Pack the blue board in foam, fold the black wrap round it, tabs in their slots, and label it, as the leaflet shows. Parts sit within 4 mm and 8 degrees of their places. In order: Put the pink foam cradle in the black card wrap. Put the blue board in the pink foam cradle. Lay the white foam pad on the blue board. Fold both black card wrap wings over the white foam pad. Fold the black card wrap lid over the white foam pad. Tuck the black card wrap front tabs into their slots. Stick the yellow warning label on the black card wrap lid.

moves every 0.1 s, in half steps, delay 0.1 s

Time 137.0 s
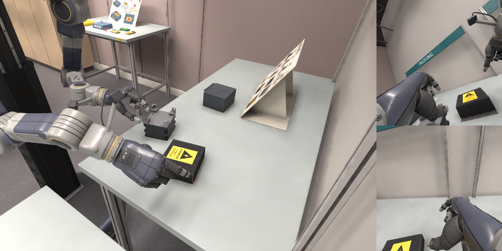C536 R493593342556570544571487431048t515503624i515590625m506543574r490540566l479539560e379590367 L464594401576558471440580501024t515481625i515426626m507457574r490460566l479461560e369601483

done
